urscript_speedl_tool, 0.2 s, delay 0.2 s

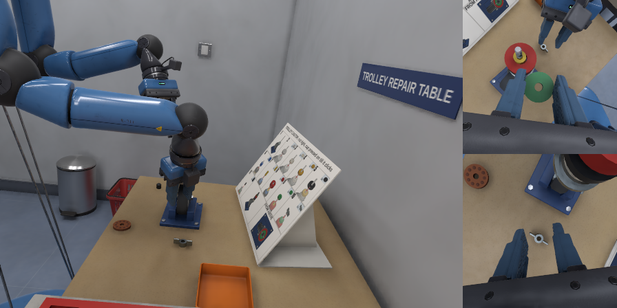R -84 368 707, -8 94 34, 77 -15 62, 35. L -144 225 823, 35 82 -45, -79 0 -61, 37. Base. Camera 499, 4 33 94, 99 -12 0

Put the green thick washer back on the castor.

speedl(in_tool([-0.055, -0.013, 0.088, 0.33, -0.28, -1.14]), a=5) # right
rq_move(161) # right
speedl(in_tool([0.058, -0.053, 0.057, 0.00, 0.00, 0.00]), a=5) # left
rq_move(255) # left
set_base([0.000, 0.000, 0.00])
